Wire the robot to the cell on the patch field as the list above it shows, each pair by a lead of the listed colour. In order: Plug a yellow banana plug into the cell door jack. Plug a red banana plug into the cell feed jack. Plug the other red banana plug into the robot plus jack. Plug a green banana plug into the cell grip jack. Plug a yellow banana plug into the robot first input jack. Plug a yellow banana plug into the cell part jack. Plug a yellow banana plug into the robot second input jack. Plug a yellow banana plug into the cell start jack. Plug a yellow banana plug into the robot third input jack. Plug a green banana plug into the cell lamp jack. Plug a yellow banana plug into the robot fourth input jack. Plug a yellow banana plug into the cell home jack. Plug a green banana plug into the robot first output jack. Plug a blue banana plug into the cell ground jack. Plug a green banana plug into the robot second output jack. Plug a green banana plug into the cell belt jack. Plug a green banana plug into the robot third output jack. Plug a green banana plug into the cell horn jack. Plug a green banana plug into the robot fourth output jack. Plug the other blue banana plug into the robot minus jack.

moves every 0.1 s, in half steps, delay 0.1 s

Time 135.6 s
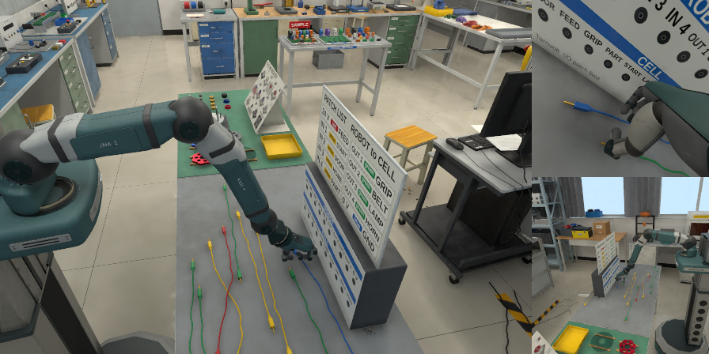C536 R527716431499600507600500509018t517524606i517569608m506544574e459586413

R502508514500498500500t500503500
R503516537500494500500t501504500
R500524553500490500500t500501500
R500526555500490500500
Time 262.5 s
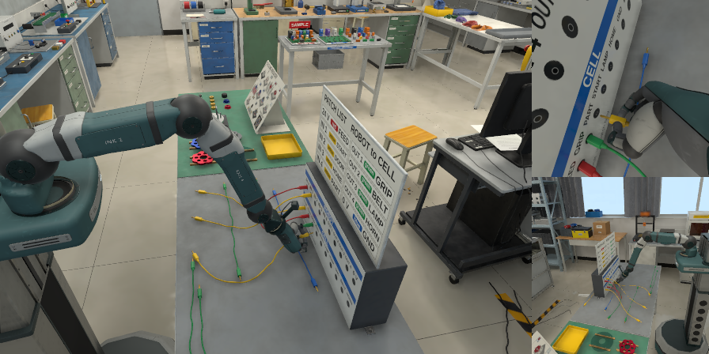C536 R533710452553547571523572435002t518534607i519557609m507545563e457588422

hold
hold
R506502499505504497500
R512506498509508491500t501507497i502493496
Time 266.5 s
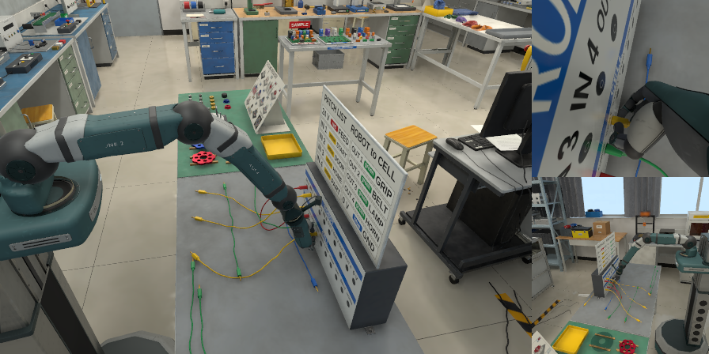C536 R540710453545560566502573432002t517534606i519557609m507545563e458592422

hold
Rt503509496i502490495
Rt499500500i500499500
Rt500498500i500502500
Rt499495502i499505500
Rt500491501i498512499m500499503
Rt500490501i498511498m500499506
Rt501496499i499506499
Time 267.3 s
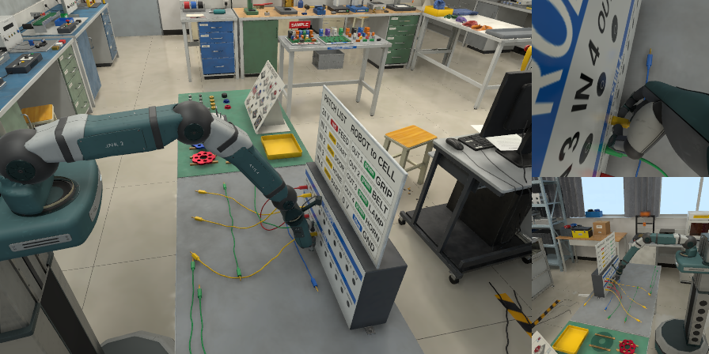C536 R541710453545560566502573432012t516527608i518565609m507544564e458592422

Rt501500499m500500506
R490492497500500498500i500499500m500500506
R475476488503502494500
R458458486501496492500
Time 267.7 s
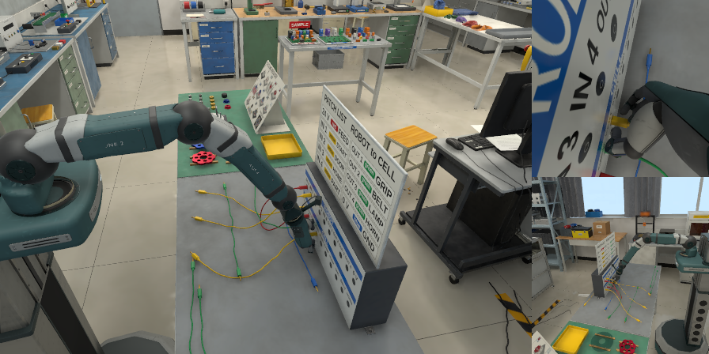C536 R539709453546560566503573432015t517525607i517568608m507543572e457588422

R441444487497488492500t500501500
R424436497491476493500
R410434507487464492500m500500501
R403434514483458493500
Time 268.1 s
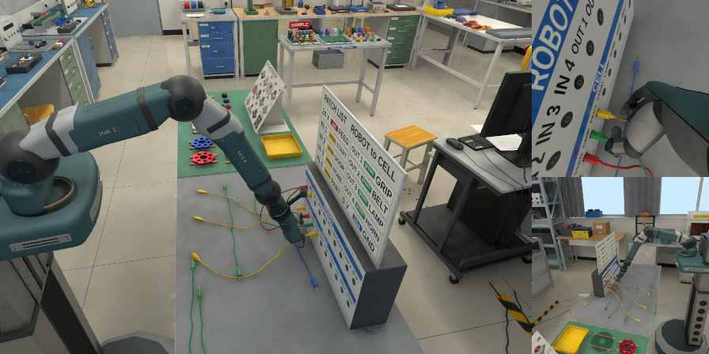C536 R526697451542559569515570430014t517526607i517568608m507544574e452570422

R403432516483454493500
R402434518481454493500
R400440522481452493500
R405452528481450491500
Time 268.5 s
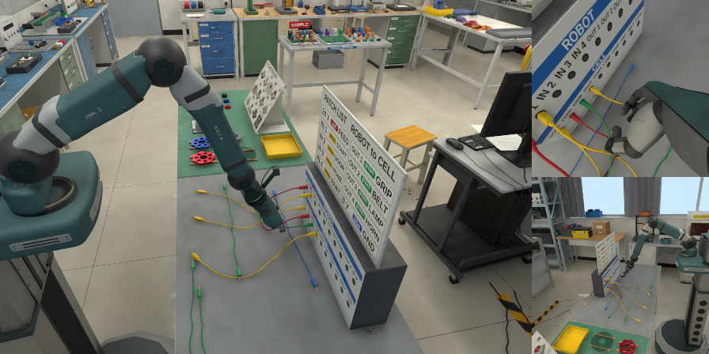C536 R506684453523566571541560431014t517527607i517568608m507543574e443552422

R413468540481446489500
R428490550481446489500
R439510558483446489500
R448524563484446487500
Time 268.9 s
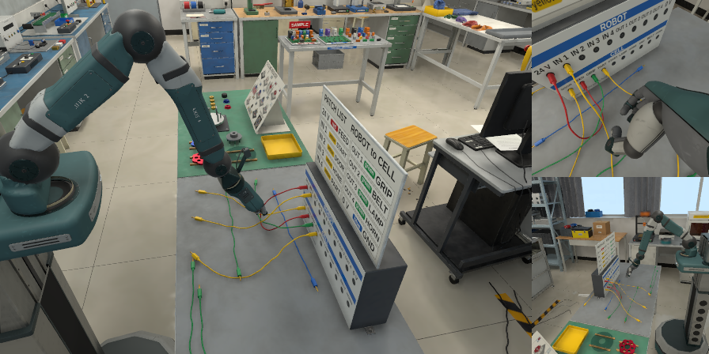C536 R489680460502574567568548445014t517527607i517568608m507543574e436547427

R454534568486448488500
R458540569486448488500
R462538569486448486500
R462536567486448484500
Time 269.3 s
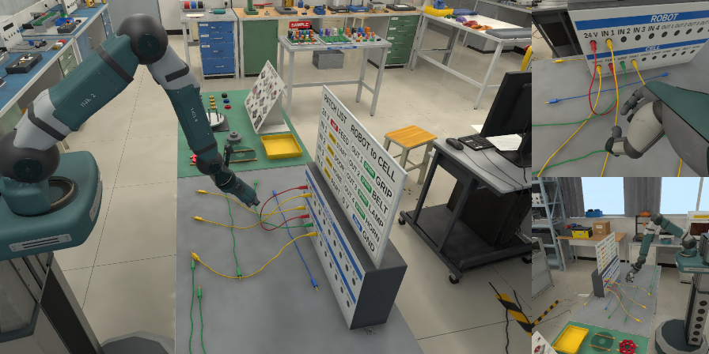C536 R479687473486582556588536469014t517527607i517568608m507543574e436552436

R460536567486448484500
R456538564486448484500
R456538564486448482500
R454540566486448482500
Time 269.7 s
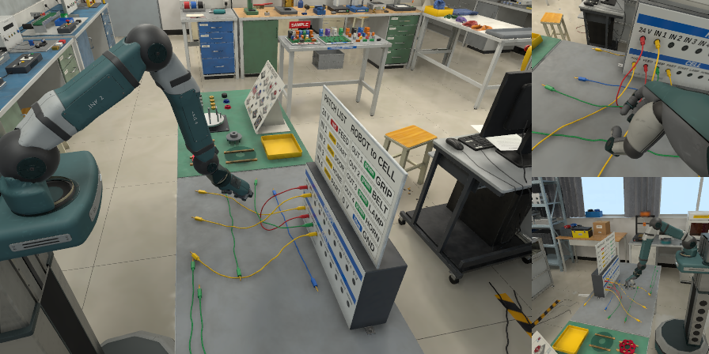C536 R471695485478589540597523502014t517527607i517568608m507543574e434559445

R453540570488448482500
R455540570488448482500
R456540568489448480500
R454538566489448480500
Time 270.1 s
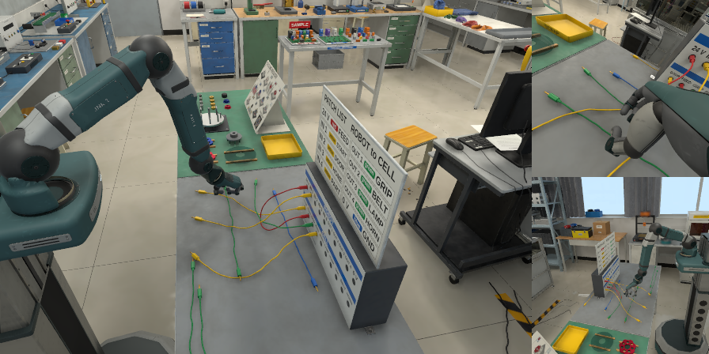C536 R462703498478595523593512536014t517527607i517568608m507543574e430568455

R452536566489450480500
R452536566491450478500
R452538568491450478500
R455536560491454480500
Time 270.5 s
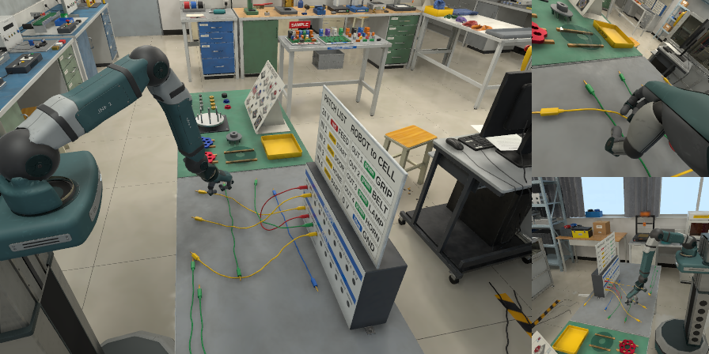C536 R454711511487599509575504566014t517527607i517568608m507543574e424576464

R462528549494462483500
R473516532498476488500
hold
R495500503500498500500
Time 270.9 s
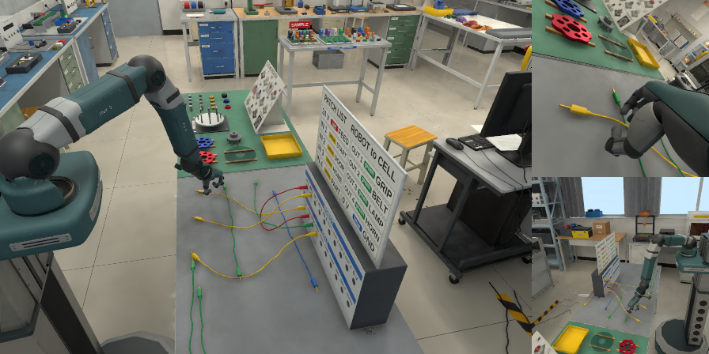C536 R447716519497600503558500582014t517527607i517568608m507543574e420581468

hold
hold
R482510510500498500500t500501499i500498499
R465520519502494500500t501503499i501496499m500500497
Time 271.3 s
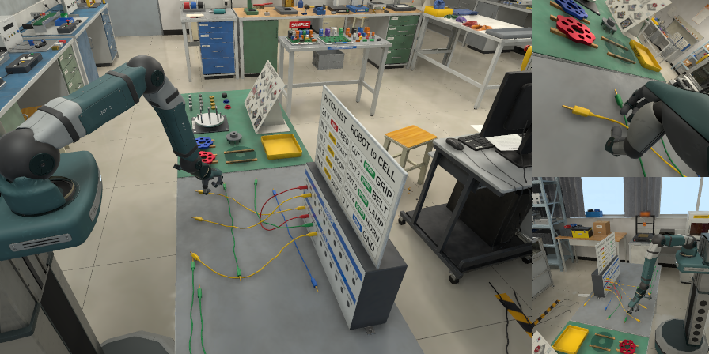C536 R446717520496600503557500582014t517527606i517567608m507543574e420581469

R456528524502492502500t500501500i500499500m500500499
R460528522502494502500t500503499i500497499m500500498
R465528517500494502500t500499500i500501500m500500502
R472528512500494500500
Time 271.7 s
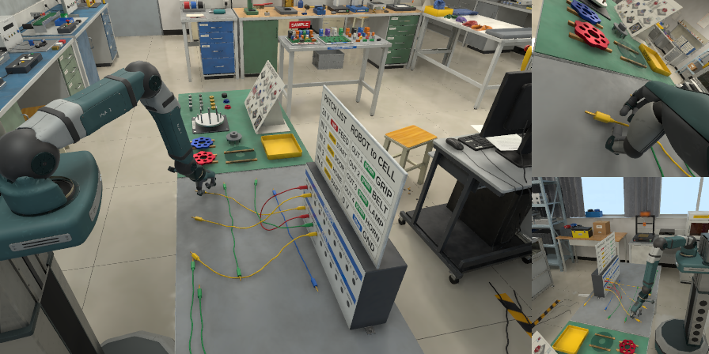C536 R438723524495600503553500585010t517529606i518565607m507543573e416587472

R478526511t500498501
R483524508502496500500
R489516504
R496506501
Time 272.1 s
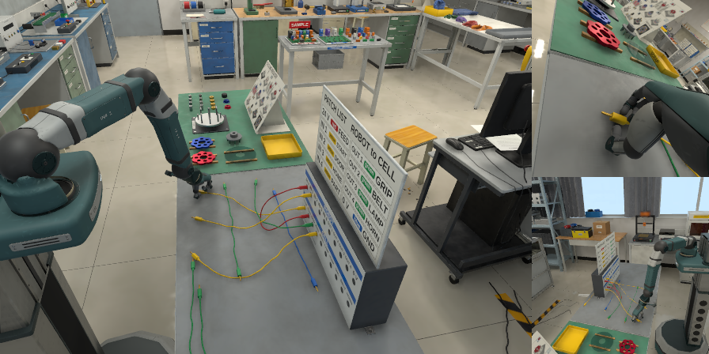C536 R435727526495600503551500586012t517528606i518566607m507543575e414591474

hold
Ri499500501
Rt501505501i500496501
hold
R500502500t501504500i501495500
Rt500502500
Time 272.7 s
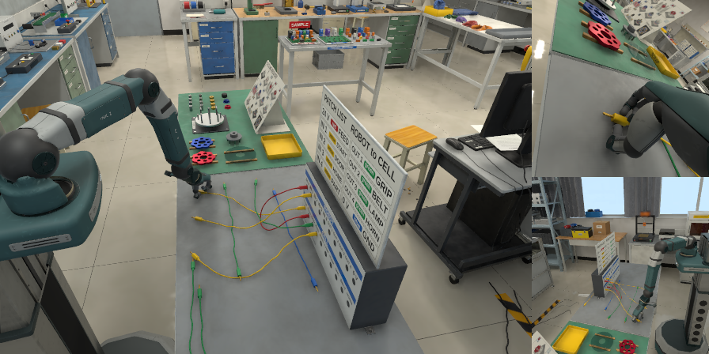C536 R435727526495600503551499586007t517531606i518563608m507543575e414591474

R502504500500502502500
R502502498505512507500t500502500
R500502498510524514500t500500499i500498500m500500499
R500504498517534521500t501504498i501494498m500500497
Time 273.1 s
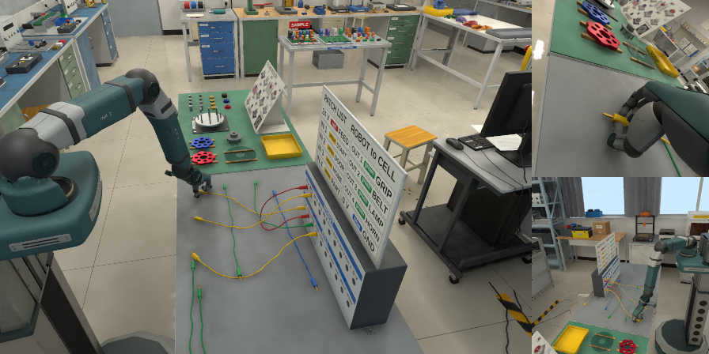C536 R435727526492600506555499583004t517533606i518561607m507543575e414592474

R501504496521542525500t501507497i501491496
R501504496525544526500t501506498i501493497m500500497
R501504496528544526500i501494498m500500497
R501506496533542525500t500503499i501495499m500500497
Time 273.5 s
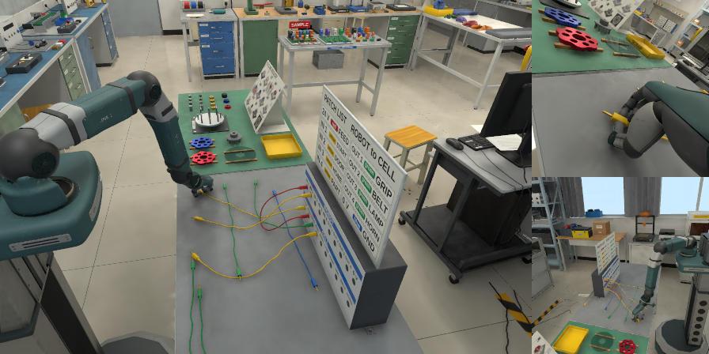C536 R434727527480595525576499564002t518534605i518558607m507544571e415594473

R501506496537540524500t500502499i500497499m500500497
R501508496539536522500t500501500i500498499m500500497
R501510496538530520500t500500501m500500497
R501510496532522515500t500499500i500499500
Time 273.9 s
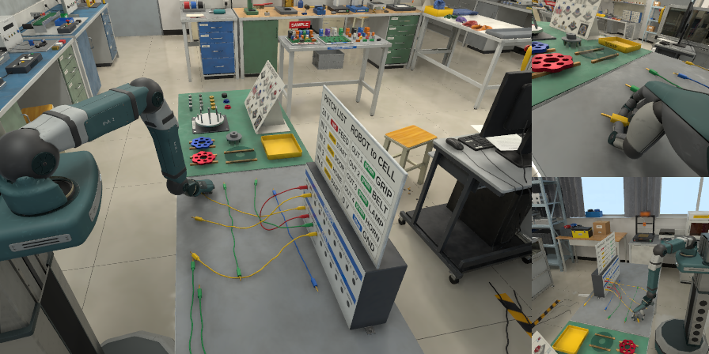C536 R434727528476581554591499542002t518534605i518558607m507544567e416601473

R501510496523516511500m500500501
R500508498513508506500m500500503
Rt499499501i500500501m500500504
Rt500500501
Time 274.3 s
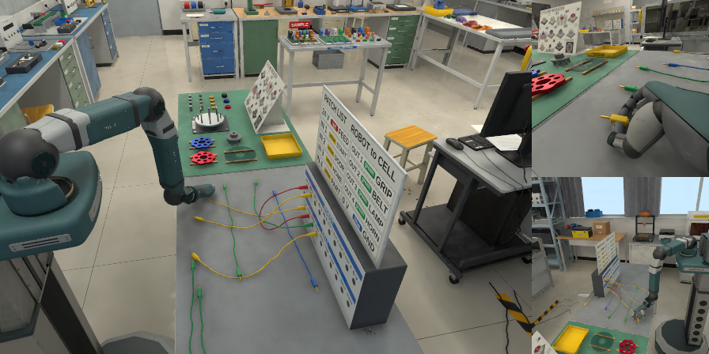C536 R434727528477571567594499533002t518533605i519558607m507543568e416605473

Ri500499500
Rt500501500i500498500
Rt500505498i501495498
R500506500500500502500t500509496i501492496m500501498
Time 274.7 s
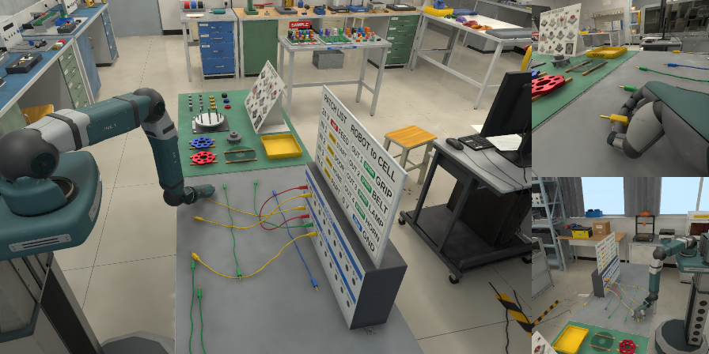C536 R434727528477571567594499533002t519534606i519558607m507543569e416605473

Rt500510495i501490495m500500497
R498508500
R498508498t500510495m500500497
hold
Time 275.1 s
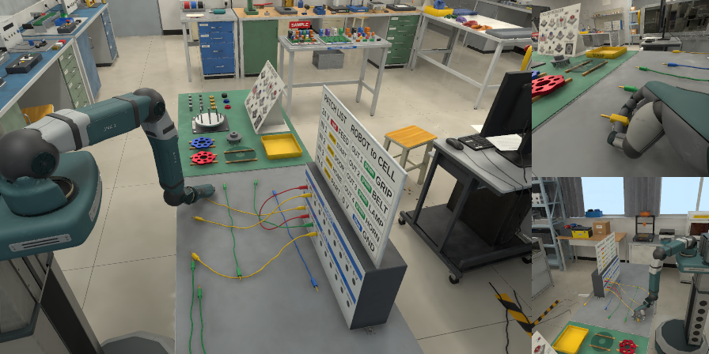C536 R434727528477570567594499533001t519534606i518557607m507544565e416605473

R498506498
R498502498500500502500m500501498
R498488498503504507500
R498470500507508509500
R498450500510510512500
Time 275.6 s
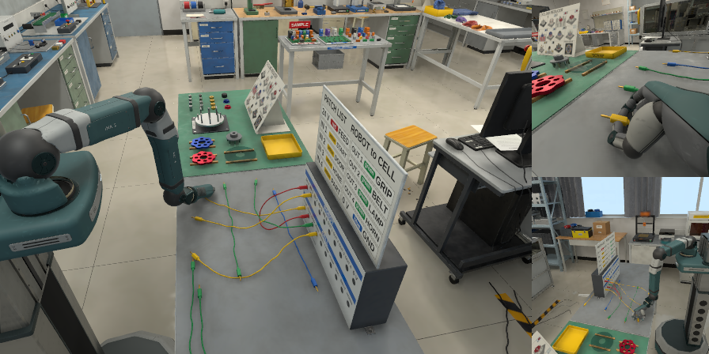C536 R434725528477569569595501531002t518534606i518557607m507545563e416602473

R498442498510510514500
R498448498510510512500
R500462498507508509500
R500480498503504505500
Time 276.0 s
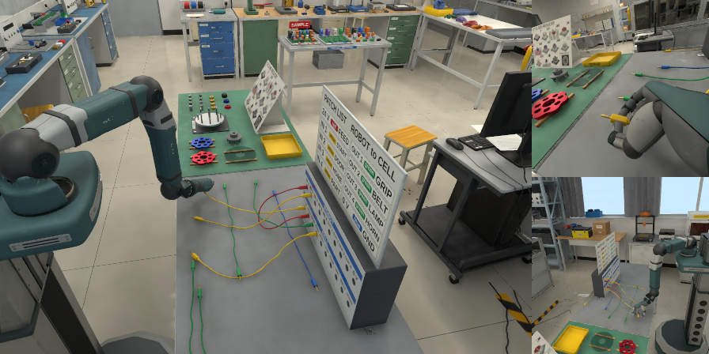C536 R434714528476562575597507525002t518534606i518557607m507545563e416594473

hold
hold
hold
hold
R505486481503508507500
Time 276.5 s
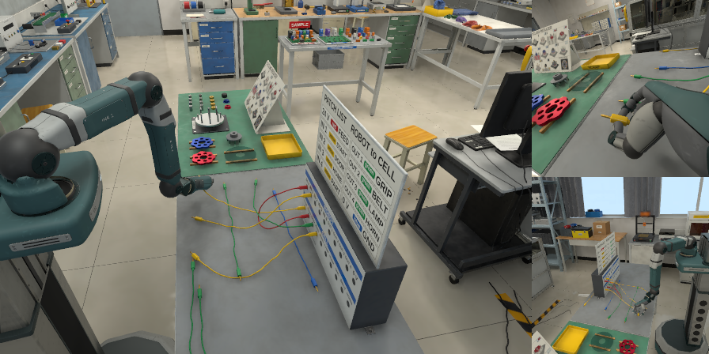C536 R434713527476561575597508524002t518534606i518557607m507545563e416593473

R510468457504516515500
R512448429507524523500
R513436413508532529500
R515428401509536534500
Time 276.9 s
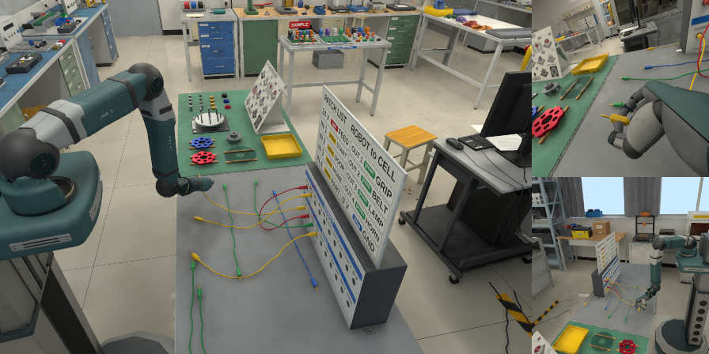C536 R436703515480555581597522509002t518534606i518557607m507545563e419583469

R517426397509540536500
R519428400511542534500
R523428400511544534500
R534434406511546532500
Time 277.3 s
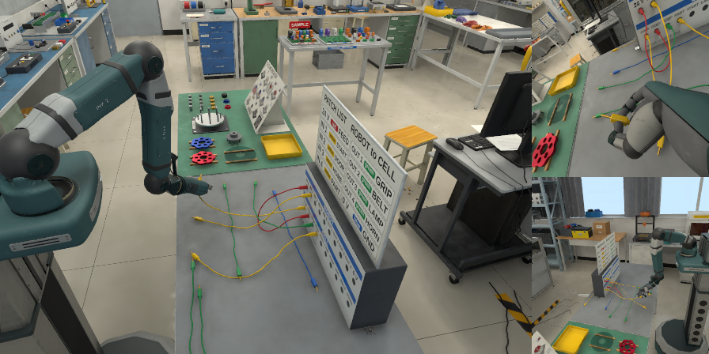C536 R440688495493545589588545485002t518535606i518557607m507545563e424566460

R551444415510546528500
R576462426510548526500
R596476435509548522500
R613486444506544517500
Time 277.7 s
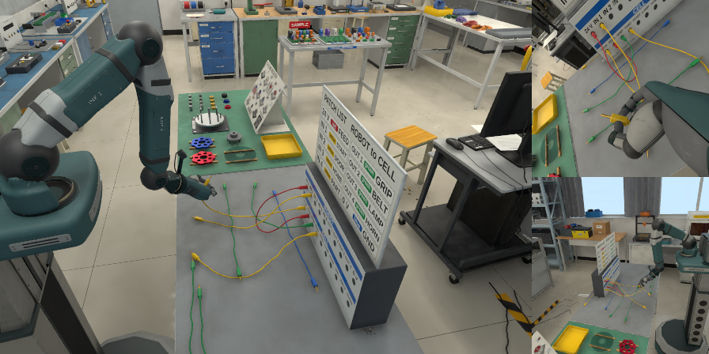C536 R455679480515539591569562462001t518535605i518557607m507545563e430555447

R620494451504540515500
R624502454504538513500
R626508454504536513500
R624510454504534511500
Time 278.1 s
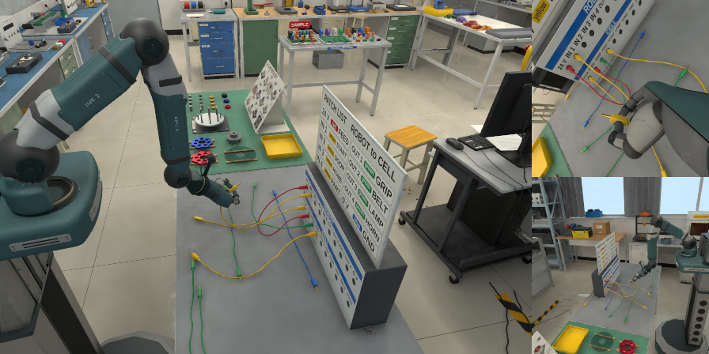C536 R480679471535538586551569449001t518535605i518557608m507545563e437554436

R622508455504532511500
R622510457504530511500
R623510463504528511500
R615514476503522508500
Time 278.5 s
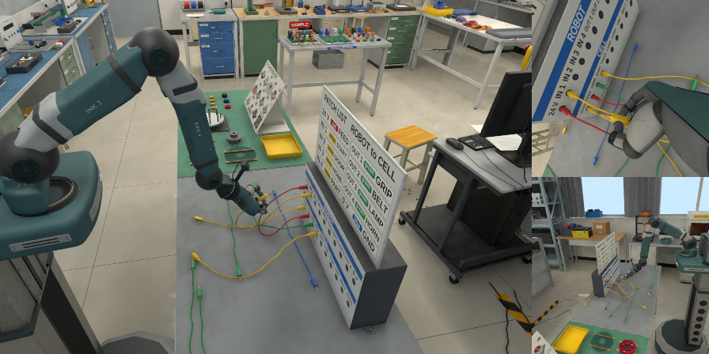C536 R505681464549538578534575443001t518535605i518557608m507545563e443557429

R605516489503516507500
R591518497501510504500t501509496i502490494
R579516501500506502500
R560514503500504502500
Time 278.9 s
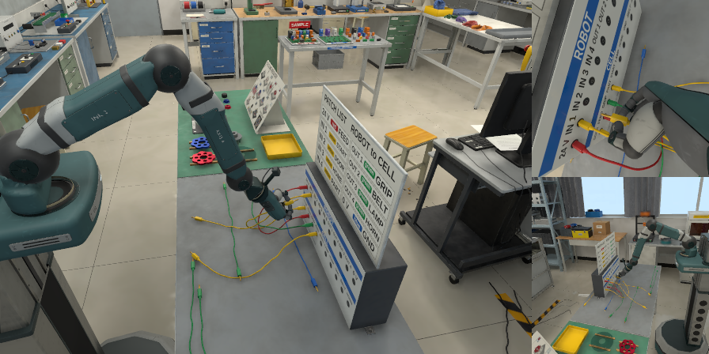C536 R524685463554539575526576441001t518535605i518557608m507545563e449565427

R542512502
R524508500
R512506500
hold
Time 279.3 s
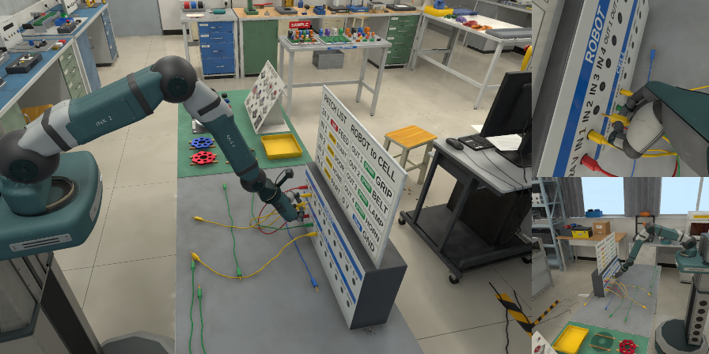C536 R530686464555539574525577441001t518535605i518557608m507545563e450569427

hold
hold
R507498497498498498500t502512495i503487492
R513498494496496497500
R515500496496496497500t502513494i503486491
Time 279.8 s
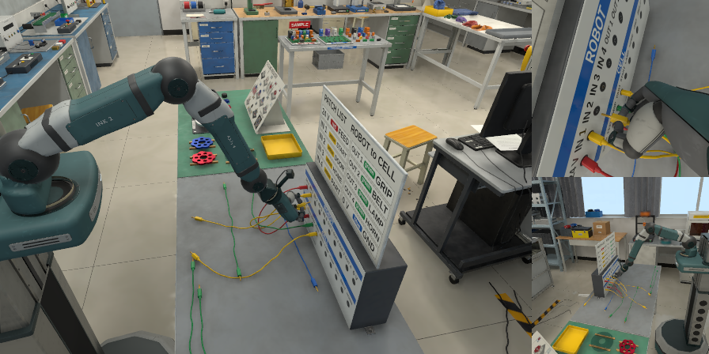C536 R531687463554539574526576440001t518535606i518557608m507545563e451570427

R514502498498498498500
R510504501
R508504501
R508506503
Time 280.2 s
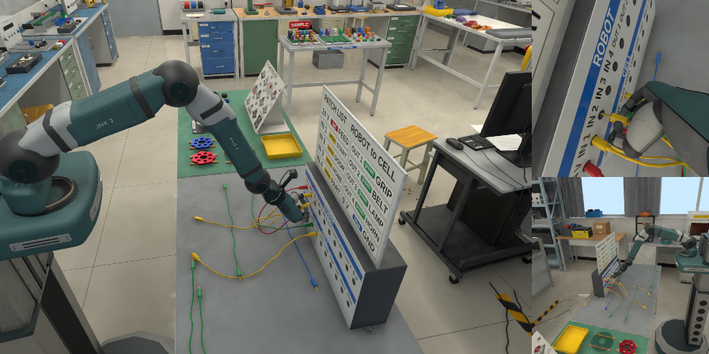C536 R533687463554540574528575440001t518535606i519557608m507545563e452572426

R508506501
R508504501
R508502501
R508498501497500510500
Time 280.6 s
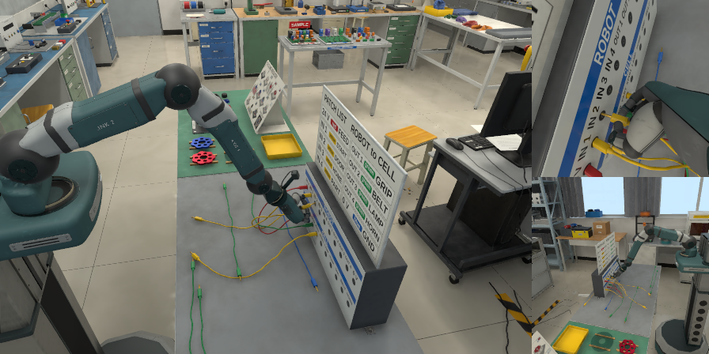C536 R534688464554540574528575440001t518535606i519557608m507545563e452573427

R506492501493500519500
R506488501490500527500
R506486503490500529500
R506486503490500527500
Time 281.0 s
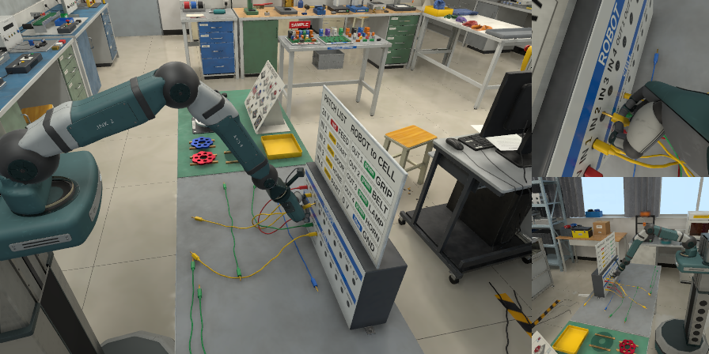C536 R535687463548550572518575436001t517535606i519556607m507545563e451571426

R508488503493500521500
R508492503496500512500
hold
hold
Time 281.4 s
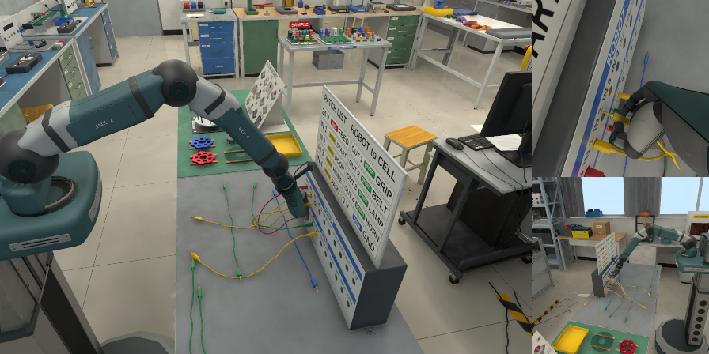C536 R534686463542559569508573432000t517535606i519556607m507545563e451571426

R500496502
R490496499498496500500
R486498498497488492500
R486502500496480483500
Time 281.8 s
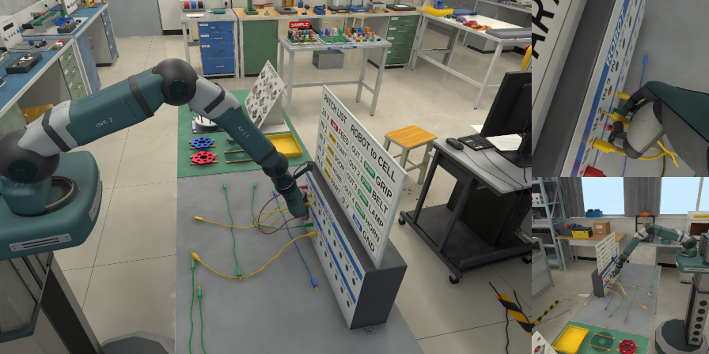C536 R533686463541559570510573432001t518535606i519556607m507545563e451569426

R492502501495476479500
R498502502495478479500
R502502500496486485500
hold
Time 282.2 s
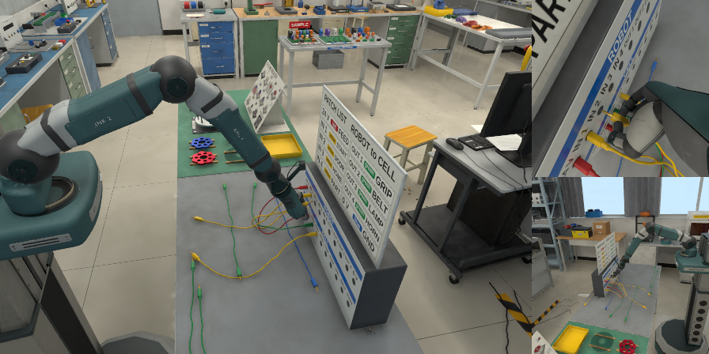C536 R532686463538556574530568433001t518535606i519556607m507545563e451569426

hold
hold
R502506500
R504512501502502498500
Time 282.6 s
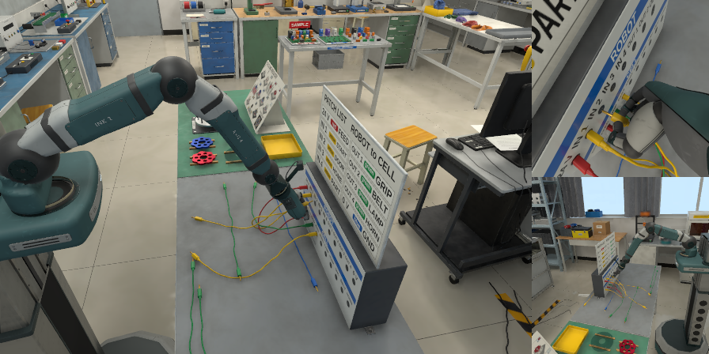C536 R532687463538556574532567433001t518535606i519556607m507545563e451569426

R506512503
R506508503500500498500
R506506503
R506506501
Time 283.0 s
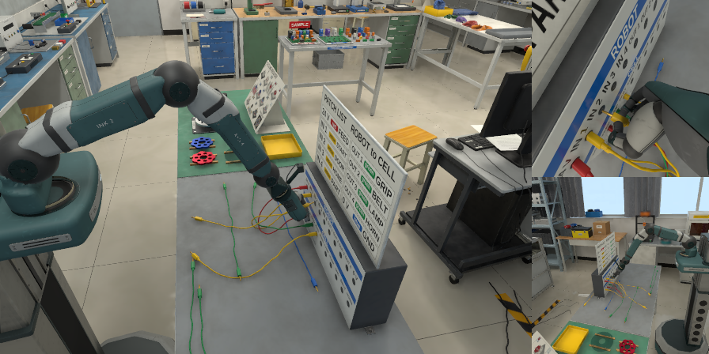C536 R533689464539555574532567433001t518535606i519556607m507545563e452572426

R508506501
R506504501500500502500
R504498503497500510500
R502490502493500519500t503513494i502487492
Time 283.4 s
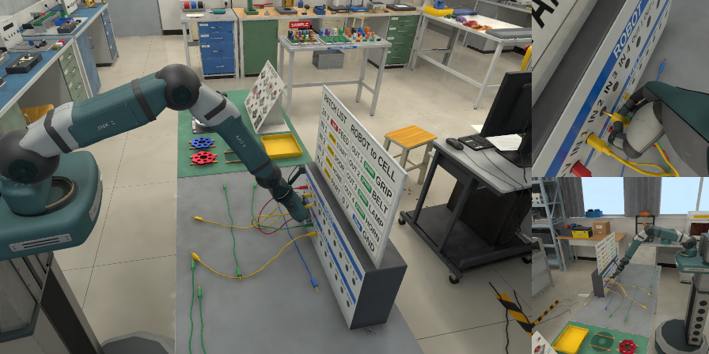C536 R534690464538556574530568433001t518535606i519556607m507545563e452573426

R502488502490502527500
R504486501490502529500
R506486501490500525500
R506486501493500519500
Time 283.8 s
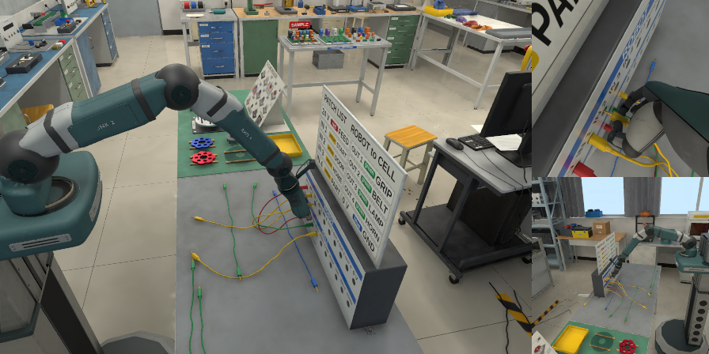C536 R534688464527567569517567428000t520535606i520557607m507545563e452573426

R506490501496500512500
hold
R502498498
hold
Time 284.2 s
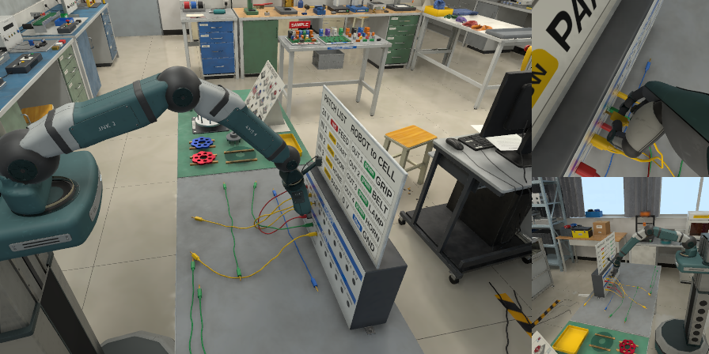C536 R534687465523570568513567427000t520535606i520557608m507545563e452574427

R504498499t501514493i501485490
R508496499501498494500t502515492i502484489
R512494500502496488500
R514494500505496481500
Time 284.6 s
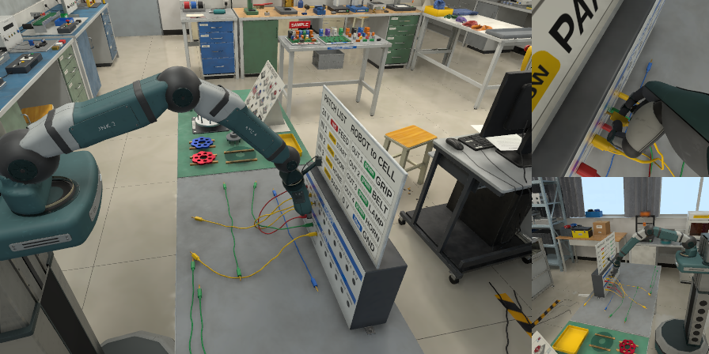C536 R535687465524569569517567427000t520535606i519556607m507545563e452574426

R516496502508496475500
R518494505507498481500
R519492505
R520492503
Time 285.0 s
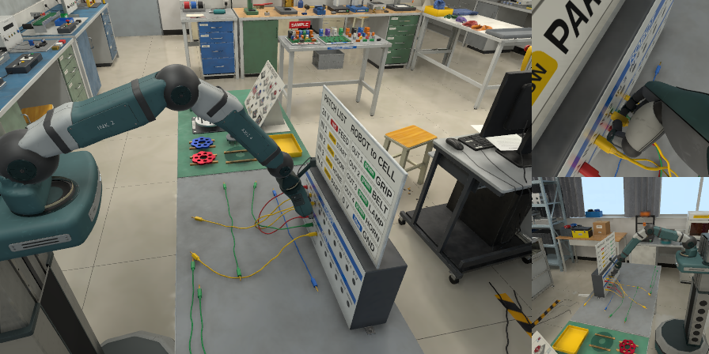C536 R536687465530563571525567430000t520536606i518557608m507545563e452573426

R520492499501500496500
R516494498
R516494498
R516494502
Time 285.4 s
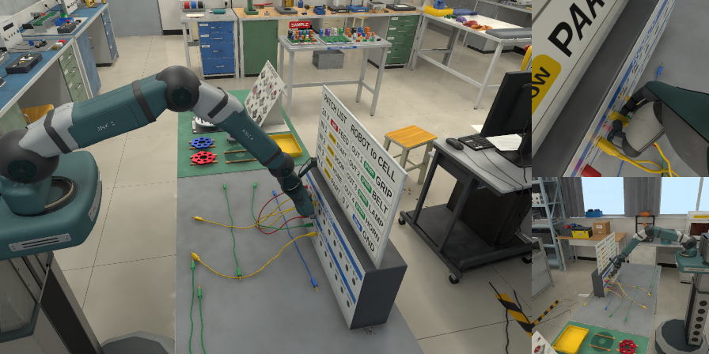C536 R537687465531563571525567430000t520536606i518557608m507545563e453574426

R518494505t500516491i504485490
hold
R516492502
R512494500
R507494497
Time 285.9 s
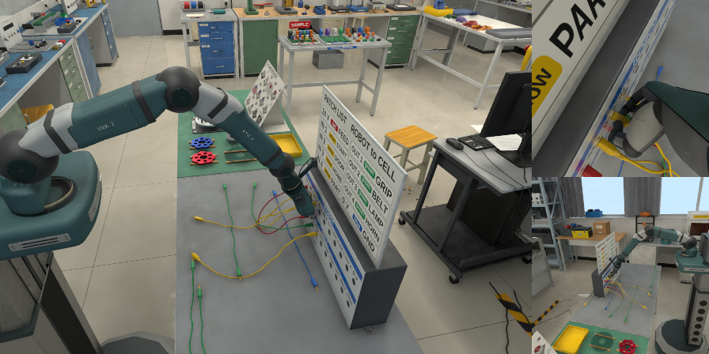C536 R538687465531563571525567430000t519536606i518557608m507545563e453574426

R507494495
R507496497
hold
hold
Rt501508496i502491496
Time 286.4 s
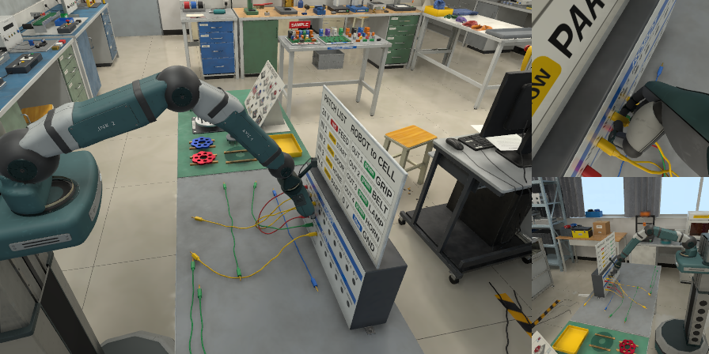C536 R537687465531563571526567430000t519536606i518557608m507545563e453574426

Rt500501500i500499500
Rt500498500i500502500
Rt500496501i499504499
Rt500492500i499510499m500499503
Rt499491500i499510499m500500506
